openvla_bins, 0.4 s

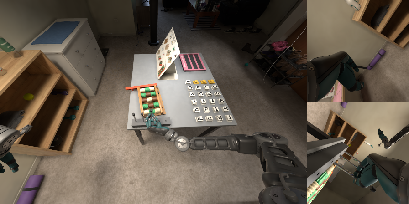R -13 84 611, -28 -80 53, -96 23 -16, 3, tips 15 37 124, 24 56 125, 6 55 125, -10 41 58. L -604 282 424, 2 88 47, 100 -5 5, 21, tips 15 -21 124, 15 -72 125, 7 -44 74, -10 -41 66. Base. Head -20 57. Camera 694, 0 -54 -84

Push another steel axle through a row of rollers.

143 109 133 97 126 160 0 128 128 128 128 128 128 128 128 128 128 129 127 128 128 128 128 128 128 56 128 128 128 128 128 128 128 128 128 128 128 128 128 128 128 128 128
